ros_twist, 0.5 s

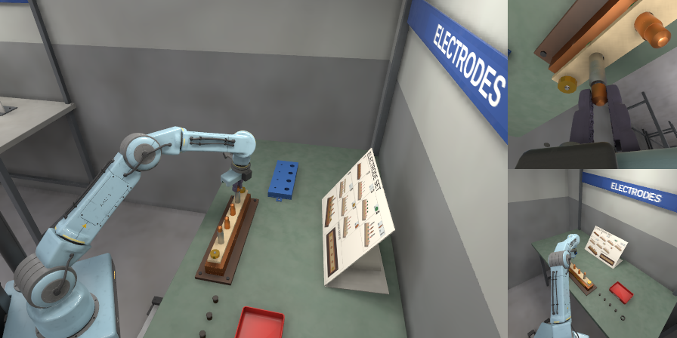R 669 199 1005, -6 15 -99, -90 -43 -1, 15. Base. Camera 361 -713 1734, 31 77 -56, 92 -38 -1

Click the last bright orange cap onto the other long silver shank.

twist: {linear: {x: 0.000, y: 0.000, z: -0.017}, angular: {x: 0.00, y: 0.00, z: 0.00}}
gripper: {position: 0.000}
cmd_vel: {linear: {x: 0.000, y: 0.000}, angular: {z: 0.000}}
